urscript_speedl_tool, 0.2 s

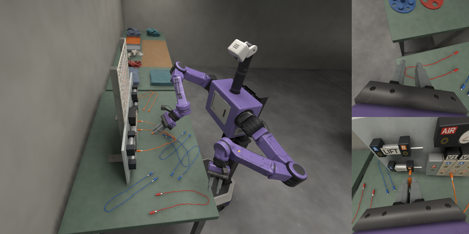R -56 735 751, -71 65 -27, -36 0 93, 10. L 243 790 439, -14 85 -51, -97 0 26, 28. Base. Camera 954, 5 64 77, 100 -8 0

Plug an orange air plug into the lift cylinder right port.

speedl(in_tool([0.077, -0.046, 0.052, -0.35, -0.02, 0.31]), a=5) # right
rq_move(254) # right
speedl(in_tool([0.000, 0.000, 0.000, 0.00, 0.00, 0.00]), a=5) # left
rq_move(179) # left
set_base([0.000, 0.000, 0.00])
